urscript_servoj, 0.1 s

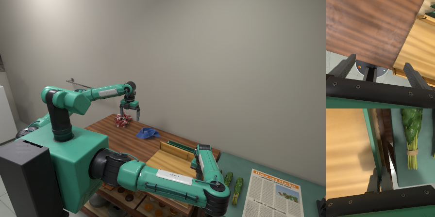R joints 60 88 -70 106 -94 81 -153, 460 -555 65, 0 0 -100, -16 -99 0, 5. L joints 101 11 -76 88 -79 106 -100, 545 -36 325, 0 0 -100, 0 -100 0, 110. Torso joints 607. Base. Camera -439 -625 912, 86 31 -41, 36 -93 5
servoj([1.0553, 1.5312, -1.2256, 1.8452, -1.6351, 1.4074, -2.6692]) # right
rq_move(242) # right
servoj([1.7629, 0.1999, -1.3232, 1.5384, -1.3856, 1.8577, -1.7528]) # left
rq_move(0) # left
set_torso([0.607])
set_base([0.000, 0.000, 0.0000])

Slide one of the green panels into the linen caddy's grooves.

servoj([1.0522, 1.5312, -1.2280, 1.8453, -1.6367, 1.4002, -2.6685]) # right
rq_move(255) # right
servoj([1.7628, 0.1986, -1.3237, 1.5362, -1.3860, 1.8578, -1.7539]) # left
set_base([0.000, 0.000, 0.0001])
